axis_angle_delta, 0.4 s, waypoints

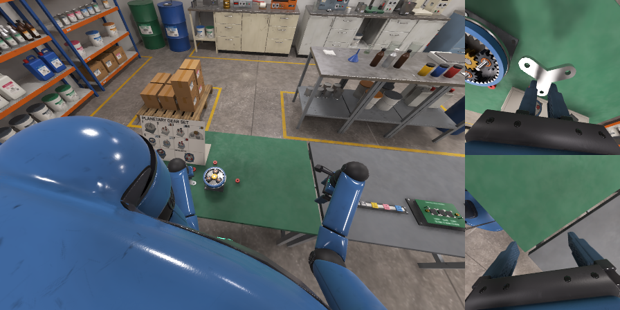R 561 -170 210, 6 6 -100, 100 -2 6, 94. L 312 475 119, 20 20 -96, -70 71 1, 23. Base. Camera 92 39 907, 50 31 -81, 53 -85 0

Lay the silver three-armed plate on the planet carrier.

left position: 7.6 -6.3 1.2; rotation: -0.04 -0.02 -1.00 12.6; gripper: 1.8
base: 0.0 0.0 0.0
